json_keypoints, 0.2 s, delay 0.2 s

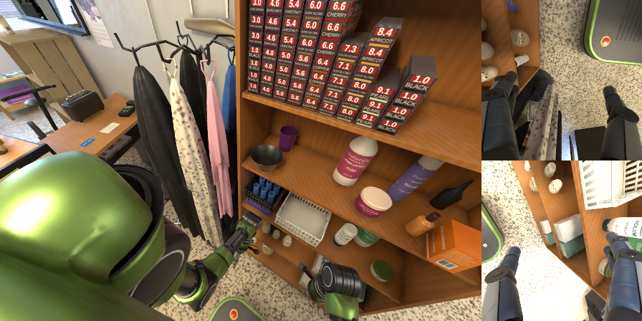R 404 -96 800, 52 1 -85, 84 -17 51, 126, tips 0 -75 146, 12 74 147, -12 74 147. L 364 221 604, 0 0 -100, -100 0 0, 126, tips 0 75 145, 12 -74 147, -12 -74 147. Camera 99 47 1599, 58 41 -71, 58 -82 0
{"right": {"points": [341.3, -97.1, 902.2, 342.0, -83.0, 762.4, 465.1, -108.4, 836.9], "thumb": [0.0, -74.8, 145.6], "index": [11.5, 73.6, 146.7], "middle": [-11.5, 73.6, 146.7]}, "left": {"points": [363.9, 221.2, 723.9, 290.6, 221.2, 604.1, 436.7, 221.2, 603.8], "thumb": [0.0, 75.2, 145.4], "index": [11.5, -74.1, 146.5], "middle": [-11.5, -74.1, 146.5]}}

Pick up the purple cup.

{"right": {"points": [333.9, -62.4, 962.0, 358.0, -33.0, 826.7, 465.8, -75.8, 915.5]}, "left": {"points": [363.7, 221.1, 723.9, 290.6, 221.1, 603.9, 436.7, 221.1, 603.8]}}
